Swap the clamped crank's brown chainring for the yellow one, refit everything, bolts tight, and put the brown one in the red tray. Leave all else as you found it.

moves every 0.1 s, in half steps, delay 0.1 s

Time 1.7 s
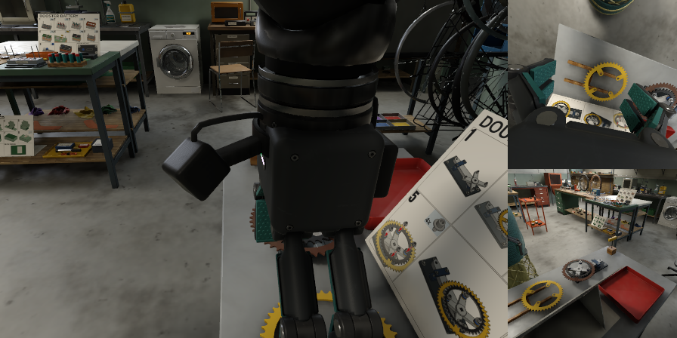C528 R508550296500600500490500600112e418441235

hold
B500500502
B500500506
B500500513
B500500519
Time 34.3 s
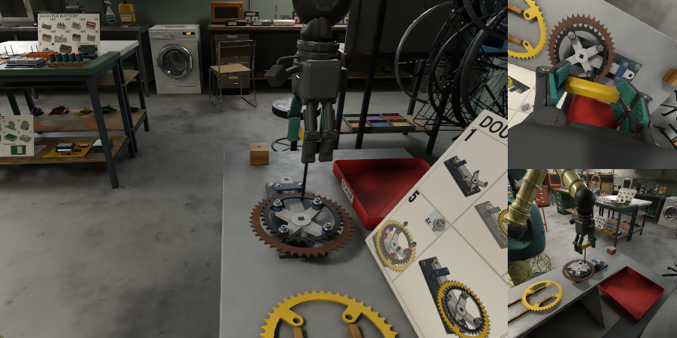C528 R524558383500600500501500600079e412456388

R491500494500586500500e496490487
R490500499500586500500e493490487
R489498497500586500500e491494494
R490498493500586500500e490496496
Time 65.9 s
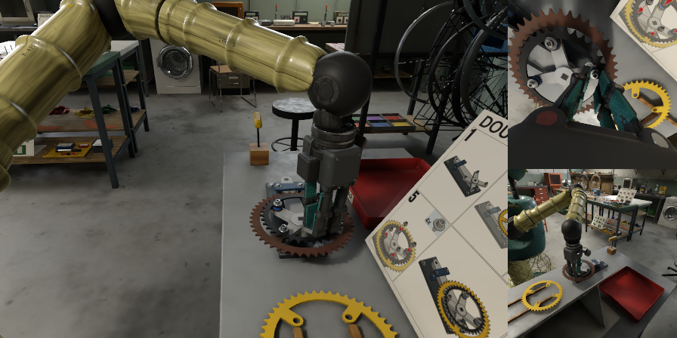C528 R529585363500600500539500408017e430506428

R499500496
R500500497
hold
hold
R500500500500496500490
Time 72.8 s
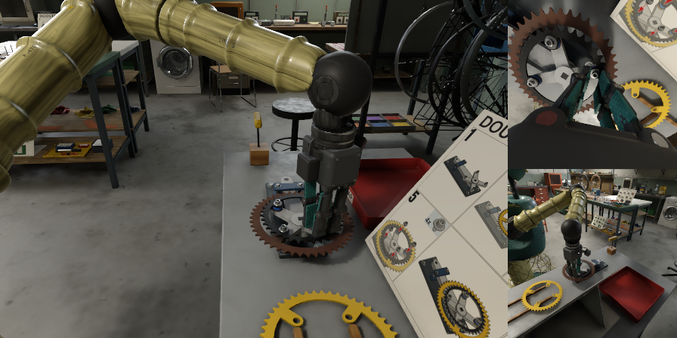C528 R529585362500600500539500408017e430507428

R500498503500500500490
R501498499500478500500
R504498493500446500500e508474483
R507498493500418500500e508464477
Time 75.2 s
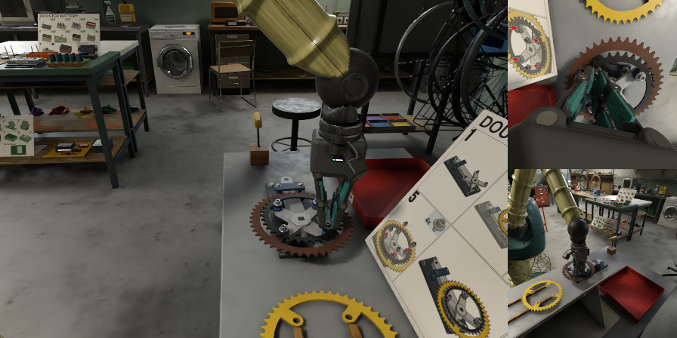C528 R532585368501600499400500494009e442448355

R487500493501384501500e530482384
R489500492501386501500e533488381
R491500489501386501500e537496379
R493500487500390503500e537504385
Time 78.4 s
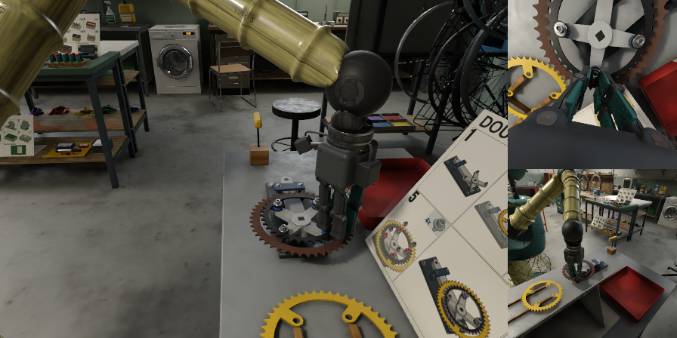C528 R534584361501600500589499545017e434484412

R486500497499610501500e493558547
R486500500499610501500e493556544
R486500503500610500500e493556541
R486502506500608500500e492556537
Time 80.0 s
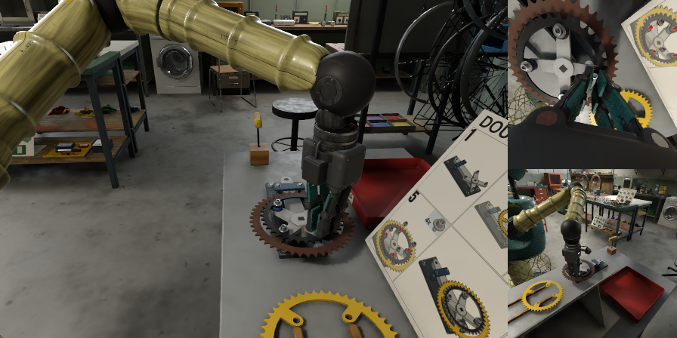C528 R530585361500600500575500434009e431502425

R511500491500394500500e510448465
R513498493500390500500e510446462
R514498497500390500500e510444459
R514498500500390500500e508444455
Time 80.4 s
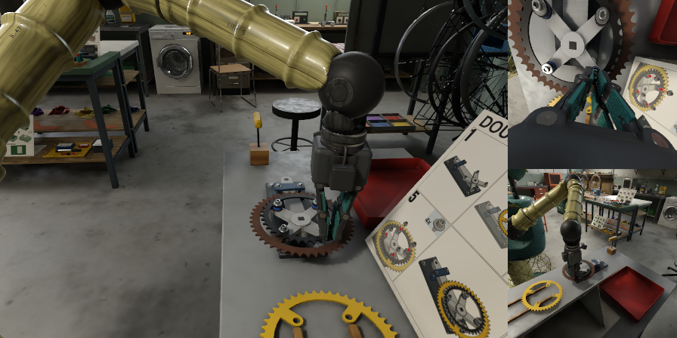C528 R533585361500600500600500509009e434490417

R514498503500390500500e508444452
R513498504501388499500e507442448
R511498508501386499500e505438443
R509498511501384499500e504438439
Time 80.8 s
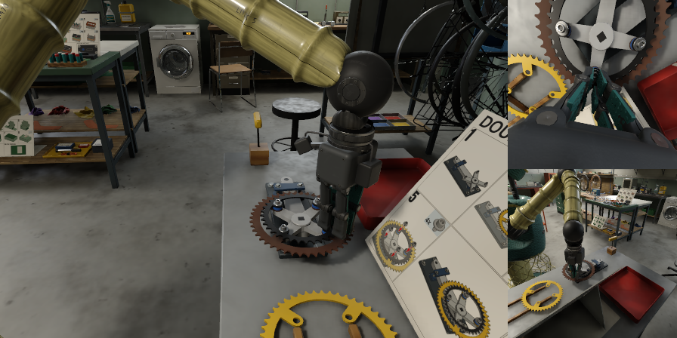C528 R535585362499600500567500574009e435481409

R506498511501384499500e505438435
R502498513501386499500e505440429
R499498513501386499500e505440424
R494500514500384500500e506442419
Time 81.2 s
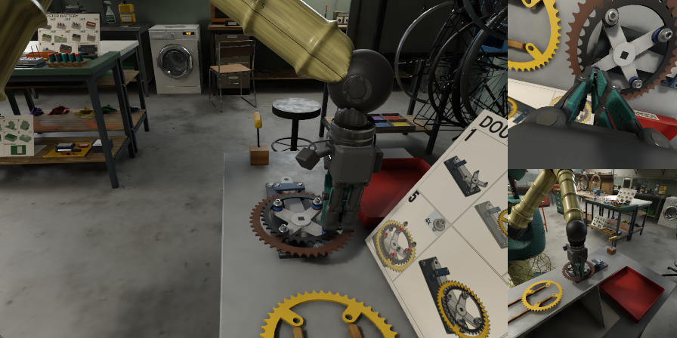C528 R536584365500600500475500597008e436465391

R492500514500384500500e509444414
R489500509501384501500e512446405
R487500507501384501500e513450401
R484500504501386501500e517456397
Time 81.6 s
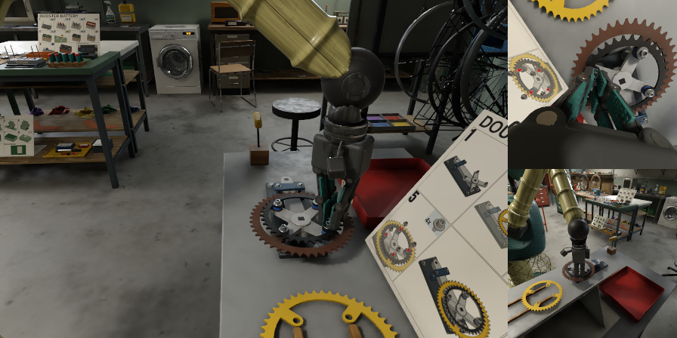C528 R535584367500600499414501552008e438456378

R484500502503386500500e522460392
R486500497501386501500e524466387
R484500496501386501500e527474387
R487500493501384501500e529482385
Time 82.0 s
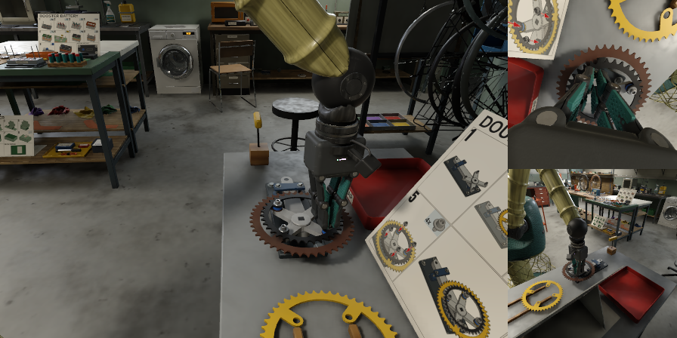C528 R531584367500600499409500457008e443447349

R489500492501384501500e533488384
R491500489500386500500e536496384
R494500489500396500500e534502394
R497500489501416501500e529508413
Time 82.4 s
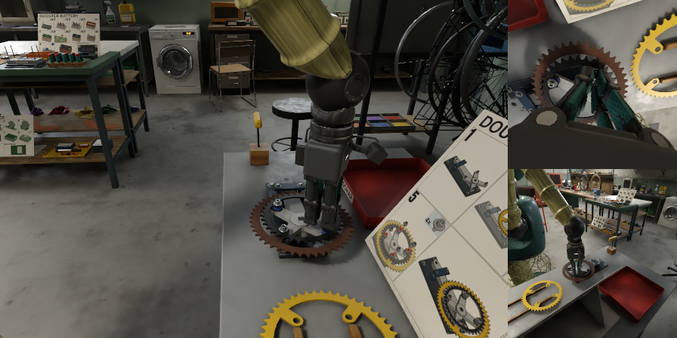C528 R529584365501600500464500407008e448445330

R499498493501444501500e519508440
R500494497500474500500
R499488499
R500482500
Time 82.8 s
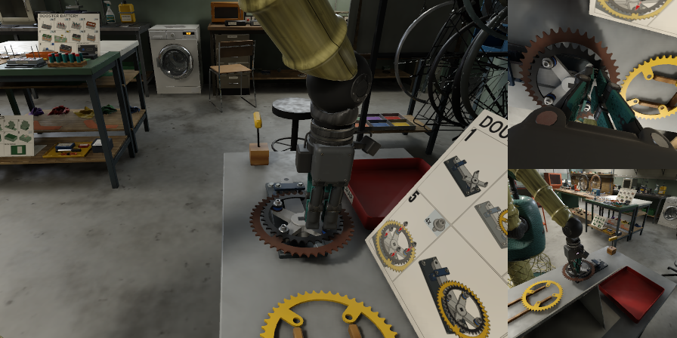C528 R529584364500600500499500400008e452446317

R500482500
R500490500
hold
hold
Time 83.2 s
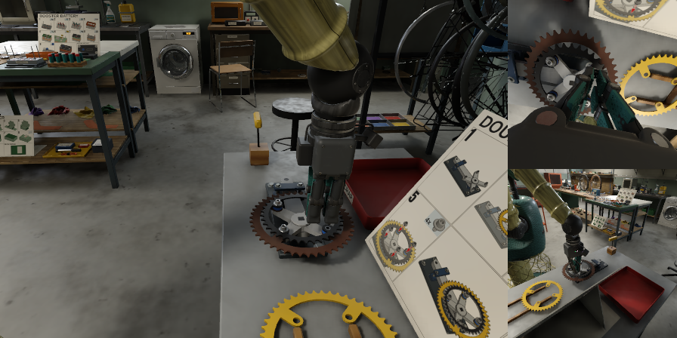C528 R529581364500600500498500400008e450445316

R499500501
hold
R497500503
hold
hold
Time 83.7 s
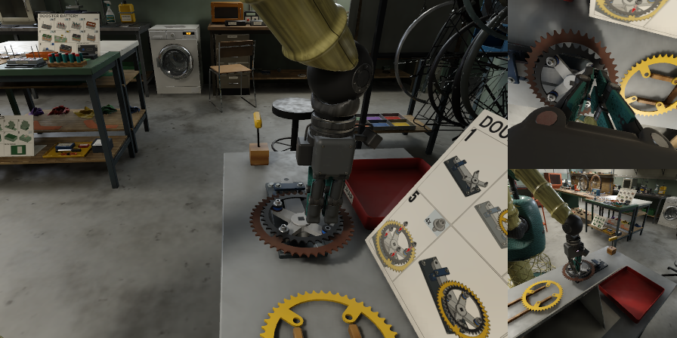C528 R529581364500600500498500400008e450445316

hold
R502488510500532500500
R503478523500564500500
R506480545500586500500e466492606
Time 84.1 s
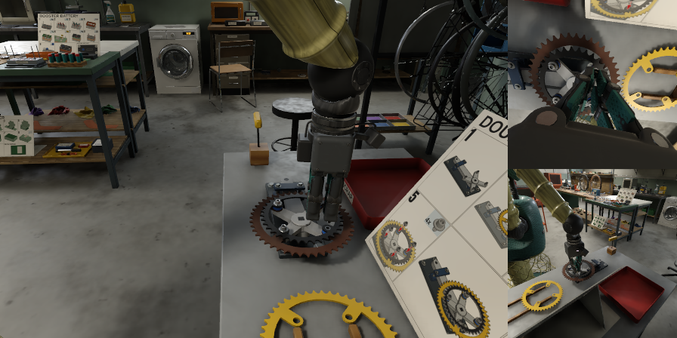C528 R530579366500600500474500403008e447444323

R510492561500600500500e469504635
R518500568500604500500e473516642
R519502569500604500500
R518498565500604500500
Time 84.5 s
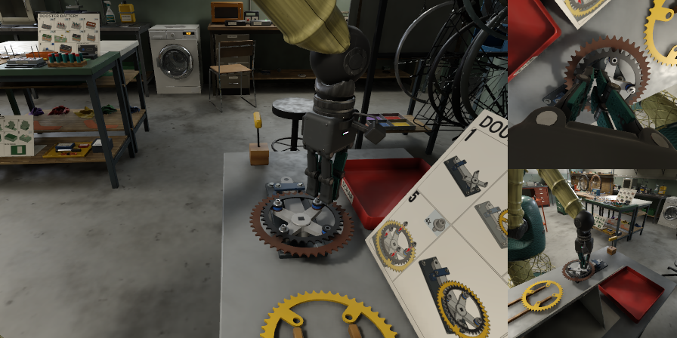C528 R533578380500600500414500449008e441447353

R518498562500604500500e474540626
R520500562500604500500e473548625
R522500561500604500500e476554616
R519500555500604500500e477556606
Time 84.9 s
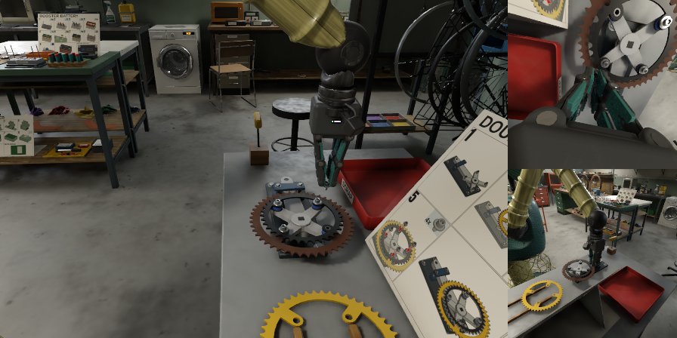C528 R537578392500600500401500516008e437454374

R517500551501604499500e478558599
R516500549501606499500e480560592
R516502547500604500500e485564584
R513520544500600500500e492568576
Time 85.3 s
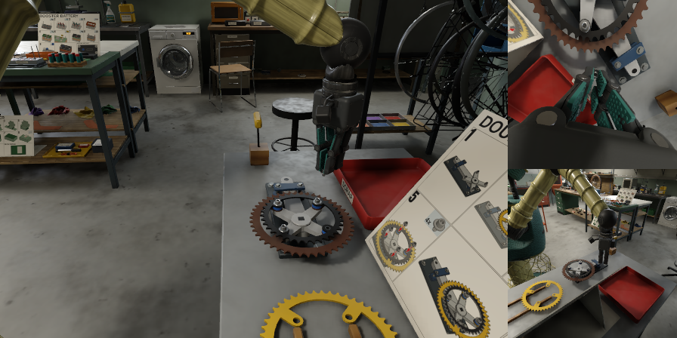C528 R541578405500600500451500587008e431471401

R510542538500590500500e498568568
R506568523500556500500e512556548
R503586506500522500500e521542527
R500574497e523526514
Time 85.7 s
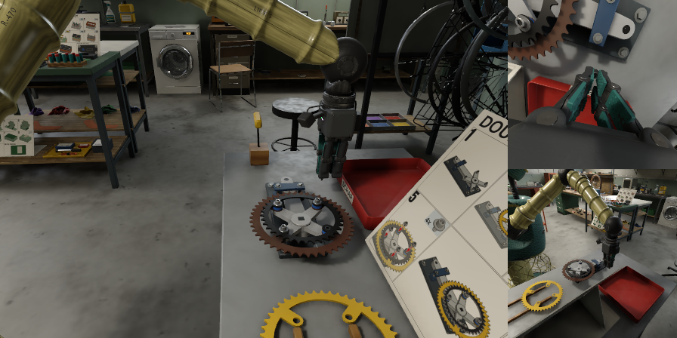C528 R543592411500600500494500600008e433484412

R500548500e514516508
R499520501
hold
hold
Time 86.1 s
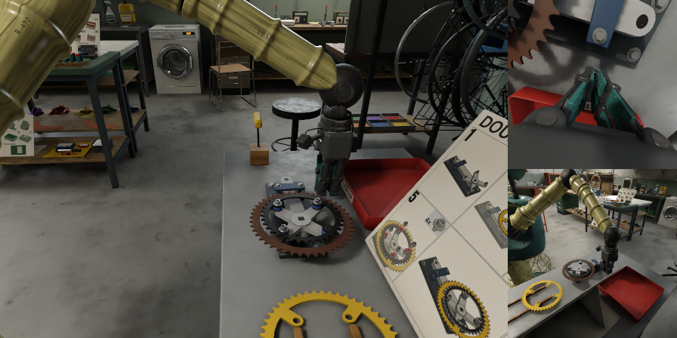C528 R543598411500600500494500600008e436486413

hold
hold
R499500499
R499502499
R497502500
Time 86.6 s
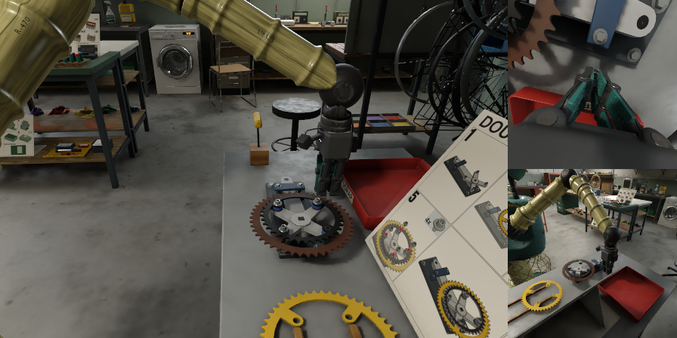C528 R543598410500600500494500600008e436486413

R499502501
R499502501
R500504500
R500504500
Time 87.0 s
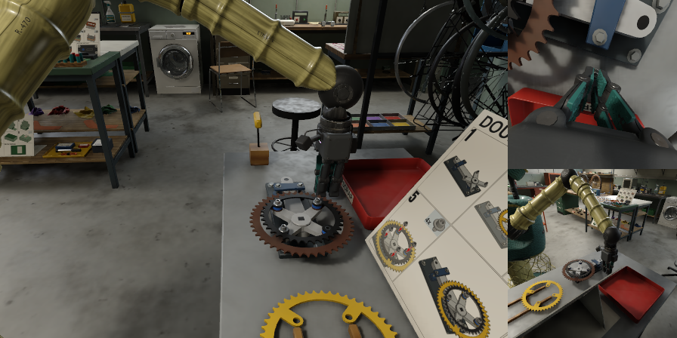C528 R542599411500600500494500600008e436486413

R500500500
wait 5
R499498499
hold
hold
R499498501500502500513
hold
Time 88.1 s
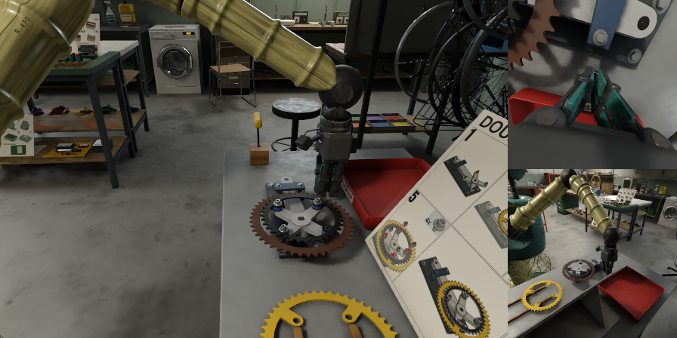C528 R542599410500600500494500600015e436486413

hold
hold
R500498500
R500490500
R499476499
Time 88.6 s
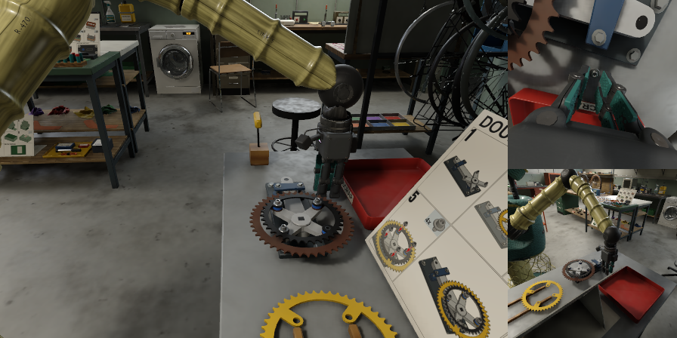C528 R542598411500600500495500600021e435485413

R497452500
R497434497500504500500e477478492
R496428484500532500500e470488502
R493438470500564500500e469500512
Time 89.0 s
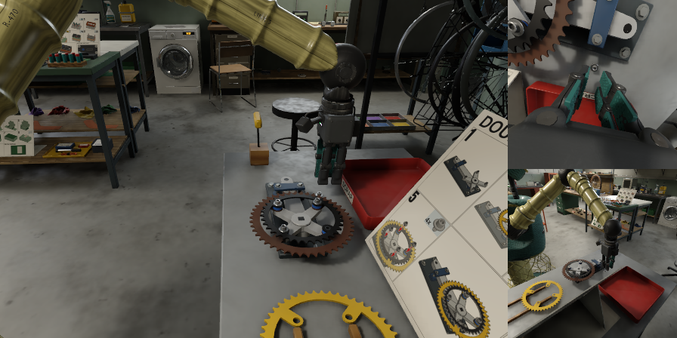C528 R542585409500600500505500600021e431482412

R490460462500586500500e472514520
R485480458500600500500e478526528
R484494456499604501500e480532531
R483500458499604501500e483534531
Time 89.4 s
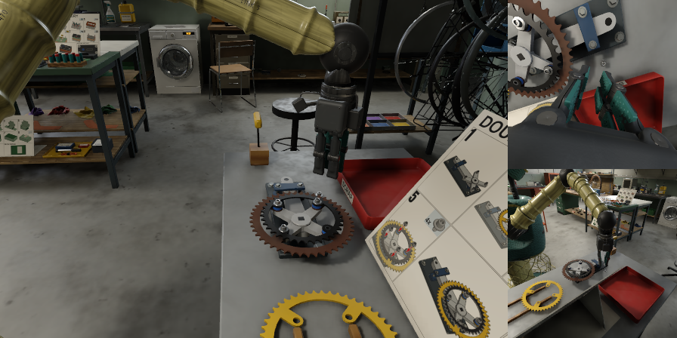C528 R539579400500600500569500572021e425486417

R478502459500604500500e483538531
R478500462500604500500e485536530
R478500465499604501500e486536528
R477500466499604501500e489538528
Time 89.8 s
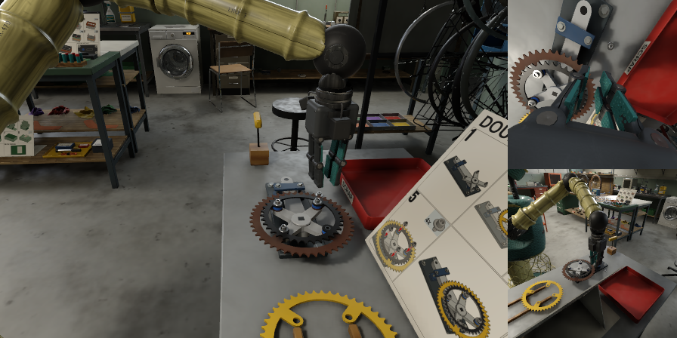C528 R535579392500600500600500501021e422494423

R477502469500604500500e488540527
R479500473500602500500e489540526
R480500475500602500500e493540524
R483500478500602500500e495538523
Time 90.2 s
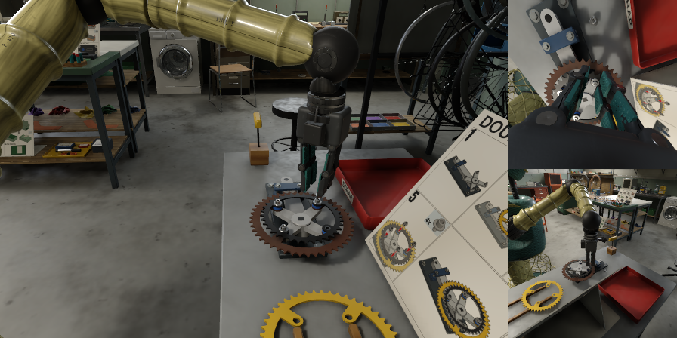C528 R530579385501600501571500430021e419502429

R484508482499586501500e499536518
R489518486499564501503e503532514
R496522493500536500500
R499518499500512500496
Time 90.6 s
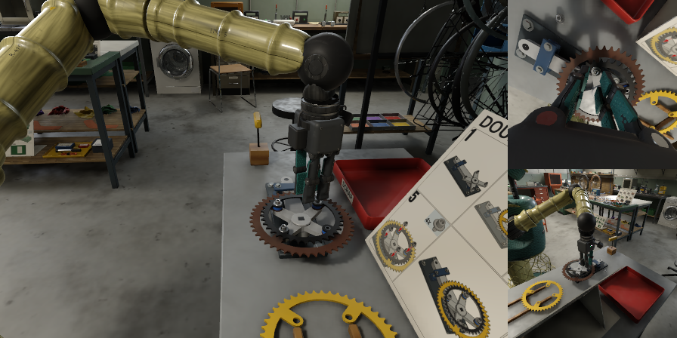C528 R528583382500600500529500404024e419509432

R499512499
R500510500
R500506500
hold
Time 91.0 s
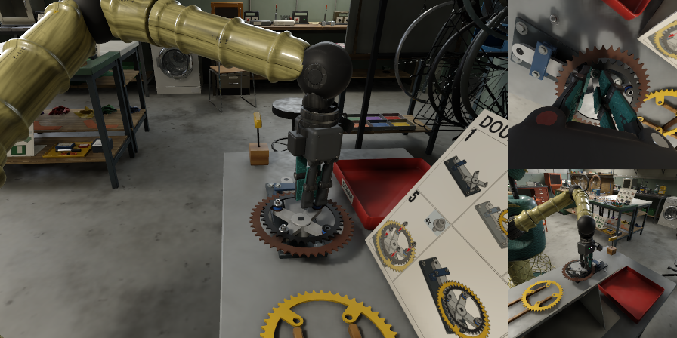C528 R528585382500600500529500404017e420509432

hold
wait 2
R501500496500466500490
R503498491500430500500e507472484
R506498489500408500500e510466482
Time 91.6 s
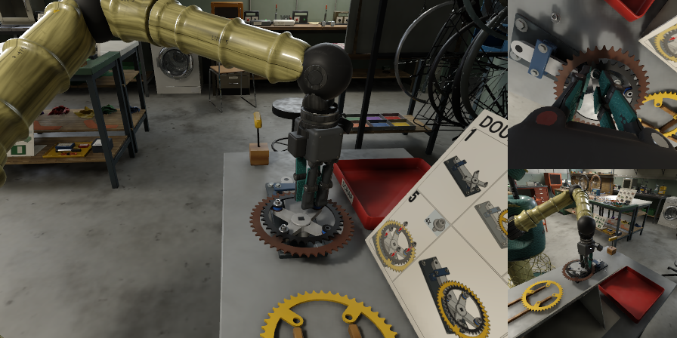C528 R528585382500600500539500408015e420508432

R508498491500398500500e510458476
R510498493500396500500e512452470
R511498494500394500497e512452467
R513498498500392500500e511450466
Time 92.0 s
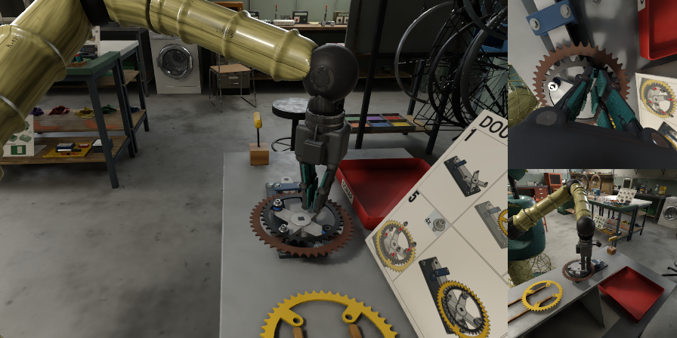C528 R530585380500600500594500467009e423497425

R513498501500390500500e514450463
R511498506501390499500e512448462
R510498507501390499500e512446456
R510498510500388500500e514446452
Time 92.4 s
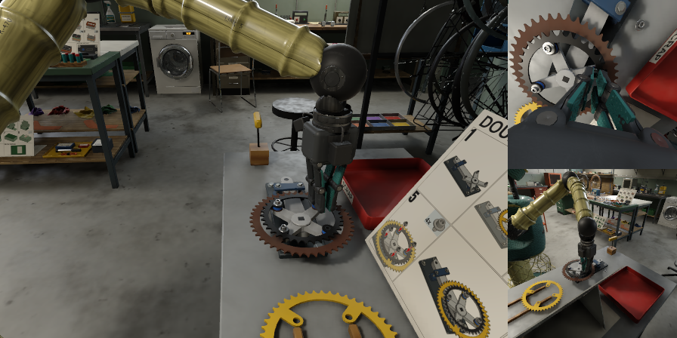C528 R533585380500600500592500538009e425489419

R507498513501386501500e514444449
R504498513501384501500e515442445
R502498516503384500500e512442439
R499498516503384500500e514442435
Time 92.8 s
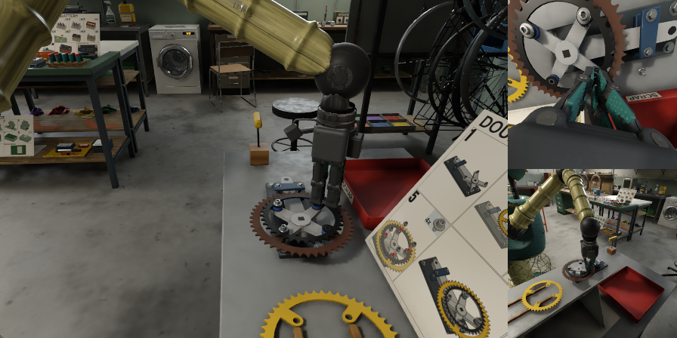C528 R535585383500600499520501598008e429474405

R496498516503384500500e516440429
R492498514501384501500e516442423
R490498513501384501500e519444418
R487498510501384501500e522446412
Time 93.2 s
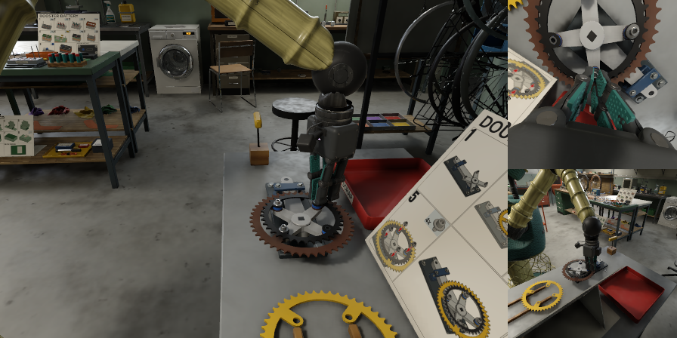C528 R534585386500600499437501577008e432462390

R485500507501384501500e527448406
R484500504503384503500e529454402
R484498502503386503500
R483498497501386501500
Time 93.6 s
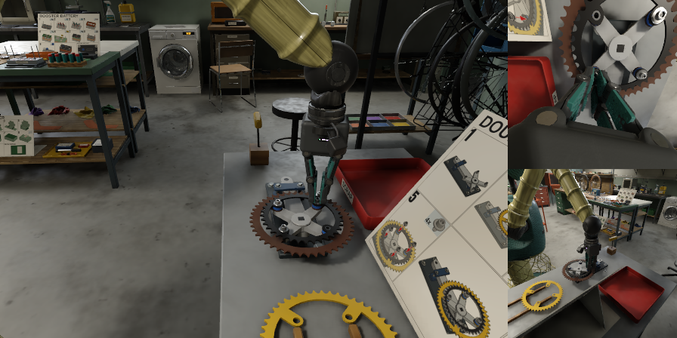C528 R531585387501600499400501500008e438453370

R483500494501384501500e540470391
R486500492500384503500e544478392
R487500490500384503500e549486388
R491500489501394504500e547494395
